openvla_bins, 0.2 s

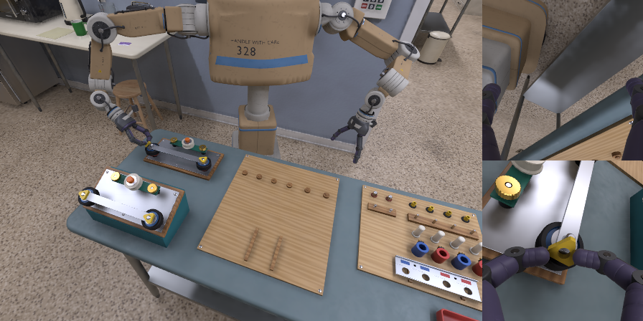R -374 -69 1050, 71 68 19, -11 36 -92, 21, tips 0 -20 130, 0 17 131. L 430 -51 1088, -24 75 62, 37 66 -65, 126, tips 0 75 146, 0 -74 147. Base. Camera 1653, 0 -70 -71

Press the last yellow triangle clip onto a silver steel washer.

127 126 127 128 128 128 12 128 128 128 128 128 128 128 128 128 128 128 128 255 128 128 128 128 128 128 128 128 128
